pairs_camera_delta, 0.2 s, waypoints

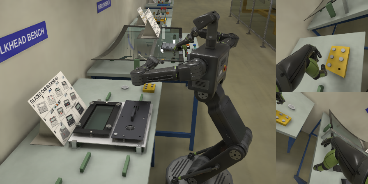R 352 -309 2134, 1 90 43, -93 -15 34, 81, tips 15 -1 125, 24 94 126, 7 95 125, -10 40 66, -21 40 59. L 54 -76 1936, -1 89 45, 60 36 -71, 15, tips 17 -26 106, 17 -68 108, 6 -43 74, -10 -41 66, -21 -39 60. Base. Camera 846, -1 -90 -43

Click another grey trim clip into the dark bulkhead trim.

R: position x=+0 y=+0 z=-1 grip=-1 thumb thumb_x=+0 thumb_y=-1 thumb_z=+0 middle middle_x=+0 middle_y=+0 middle_z=+0 ring ring_x=+0 ring_y=+0 ring_z=+0 little little_x=+0 little_y=+0 little_z=+0 | L: position x=+1 y=+30 z=+16 rotation rx=+0.4 ry=+0.0 rz=+0.1 grip=-1 thumb thumb_x=+0 thumb_y=+0 thumb_z=+0 index index_x=+0 index_y=+0 index_z=+0 middle middle_x=+0 middle_y=+0 middle_z=+0 little little_x=+1 little_y=+0 little_z=+0 | base forward=+0 left=+0 turn_left=+0.0
